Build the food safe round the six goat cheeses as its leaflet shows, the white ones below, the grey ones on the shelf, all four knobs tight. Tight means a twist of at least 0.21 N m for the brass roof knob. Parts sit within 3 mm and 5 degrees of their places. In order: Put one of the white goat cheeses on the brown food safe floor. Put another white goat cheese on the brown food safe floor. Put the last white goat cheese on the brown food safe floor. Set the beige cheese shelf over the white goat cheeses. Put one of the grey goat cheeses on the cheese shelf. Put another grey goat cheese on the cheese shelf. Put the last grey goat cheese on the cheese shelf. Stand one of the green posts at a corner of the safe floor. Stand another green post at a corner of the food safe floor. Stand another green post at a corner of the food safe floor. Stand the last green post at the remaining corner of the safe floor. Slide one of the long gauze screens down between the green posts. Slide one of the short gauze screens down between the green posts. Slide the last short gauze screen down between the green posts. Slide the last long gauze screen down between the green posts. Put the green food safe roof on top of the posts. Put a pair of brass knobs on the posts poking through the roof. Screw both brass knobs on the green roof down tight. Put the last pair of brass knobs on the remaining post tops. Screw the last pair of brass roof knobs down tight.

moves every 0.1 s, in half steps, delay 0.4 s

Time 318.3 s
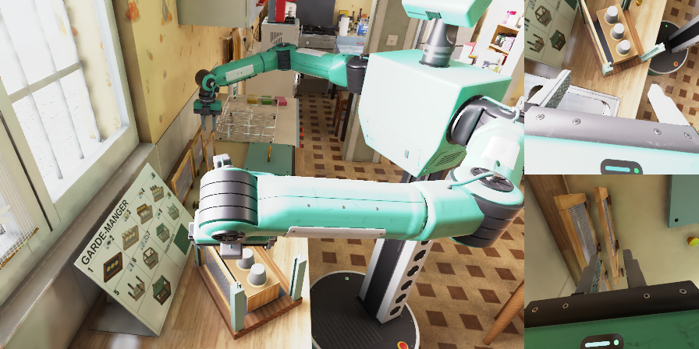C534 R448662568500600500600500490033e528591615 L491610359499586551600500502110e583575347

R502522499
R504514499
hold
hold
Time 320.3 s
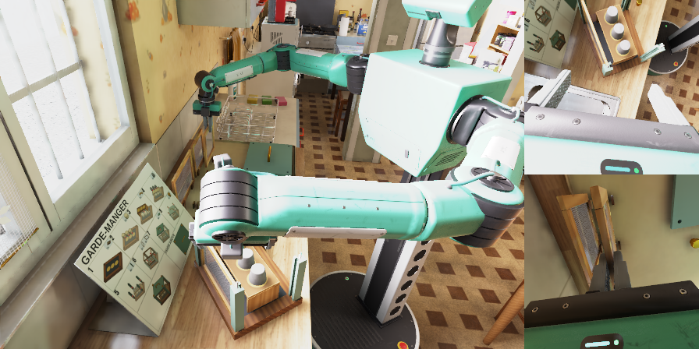C534 R448657568500600500600500491007e529590615 L491610359499586551600500502110e583575347

hold
R507494484500504500500
R510488466500508500500
R517482439500512500500
R522476417500516500500e473498476
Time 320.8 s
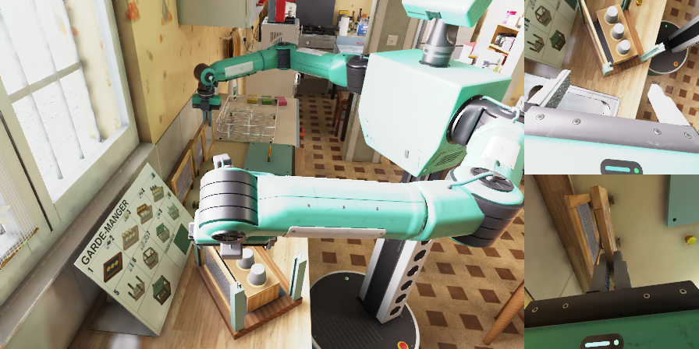C534 R448653569500600500600500491007e529590615 L491610359499586551600500502110e583575347

R527472395500520500500
R530466382500524500500
R532466375500524500500
R532466375500524500500
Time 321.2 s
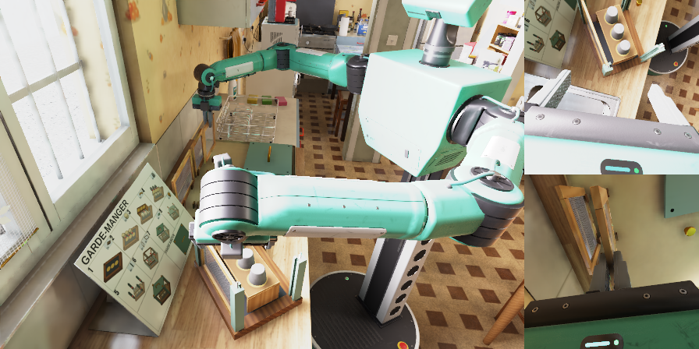C534 R450651560500600500599500484007e526590613 L491610359499586551600500502110e583575347

R532466372500526500500e444502432
R532466375500526500500e446496431
R534466374498526501500
R534466374500526500500
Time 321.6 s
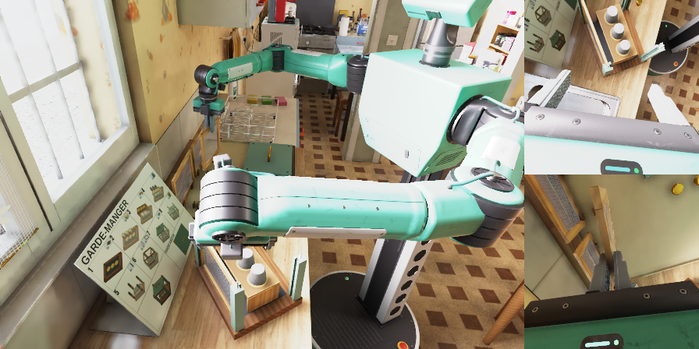C534 R455646538500600501595500470007e520590606 L491610359499586551600500502110e583575347

R532462372500526500500
R532466375500524500500
R533466377498524501500
R533468377498526501500
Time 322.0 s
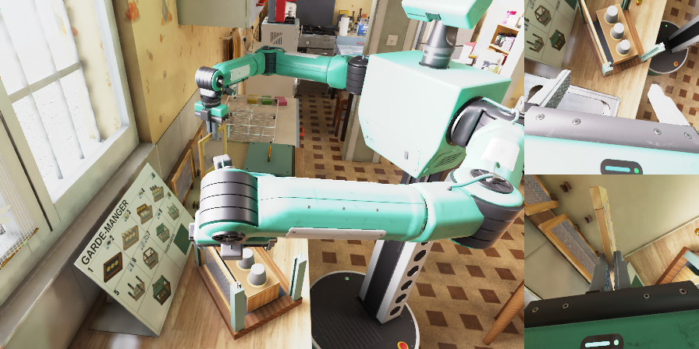C534 R461639512500600501588500452007e509590593 L491611359499586551600500502110e583576348

R534466374500526500500
R532466375500526500500
R532466375500526500500
R532466381498524501500
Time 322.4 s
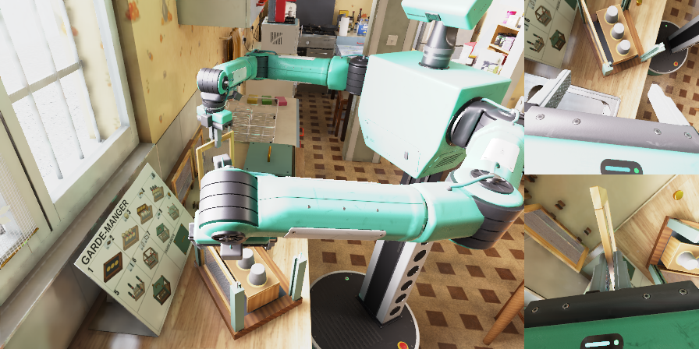C534 R468631482500600501576500435007e497589567 L491610359499586551600500502110e583576347

R530470392498522501500
R526474409498518501500
R518480434500514500500
R513486459500510500500
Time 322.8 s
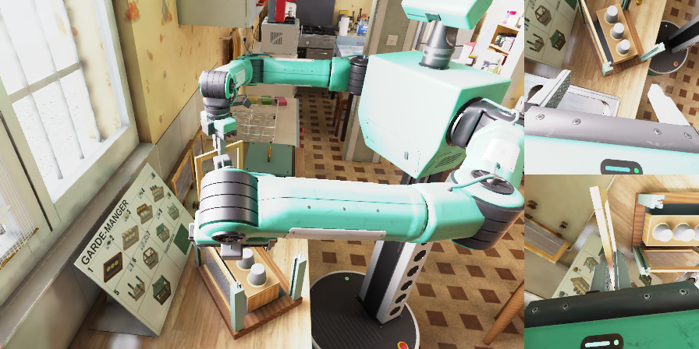C534 R474625459501600501564500423007e493587549 L491610359499586551600500502110e584576347

R507494484
hold
R501498504
hold
